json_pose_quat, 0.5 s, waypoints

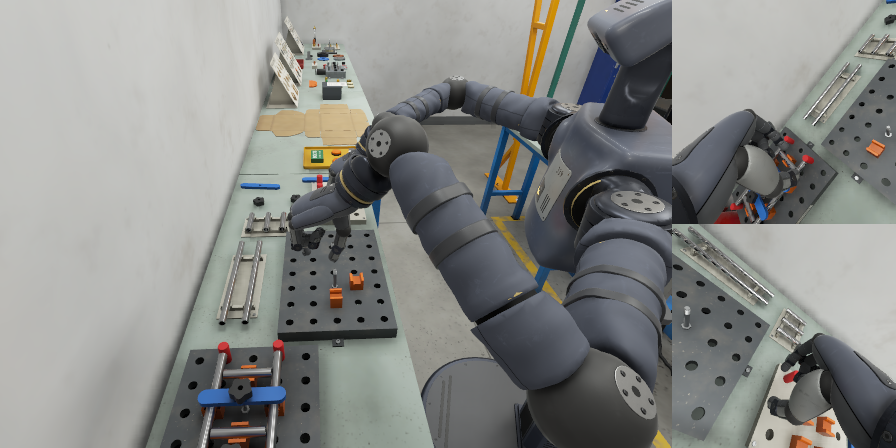R 588 -88 977, 0 0 -100, 94 35 0, 23, tips 15 20 124, 15 74 125, 7 43 74, -10 40 66, -21 39 59. L 502 345 1135, 0 0 -100, -100 0 0, 17, tips 15 -25 125, 15 -69 125, 7 -43 75, -10 -40 66, -22 -39 60. Base. Camera 345 775 1504, 24 -79 -57, -95 -30 1
{"right": {"position": [0.588, -0.088, 0.977], "rotation": [0.001, -0.572, -0.820, -0.002], "gripper": 0.023, "thumb": [0.015, 0.020, 0.124], "index": [0.015, 0.074, 0.125], "middle": [0.007, 0.043, 0.074], "ring": [-0.010, 0.040, 0.066], "little": [-0.021, 0.039, 0.059]}, "left": {"position": [0.502, 0.345, 1.135], "rotation": [0.000, 0.707, -0.707, 0.000], "gripper": 0.017, "thumb": [0.015, -0.025, 0.125], "index": [0.015, -0.069, 0.125], "middle": [0.007, -0.043, 0.075], "ring": [-0.010, -0.040, 0.066], "little": [-0.022, -0.039, 0.060]}, "base": [0.000, 0.000, 0.000]}

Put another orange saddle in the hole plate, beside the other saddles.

{"right": {"position": [0.631, -0.186, 0.956], "rotation": [-0.001, -0.578, -0.816, -0.001], "thumb": [0.015, 0.021, 0.124], "middle": [0.007, 0.044, 0.073]}, "left": {"position": [0.503, 0.345, 1.135], "gripper": 0.016, "thumb": [0.015, -0.024, 0.125], "index": [0.015, -0.069, 0.126], "ring": [-0.010, -0.040, 0.067], "little": [-0.021, -0.039, 0.060]}}
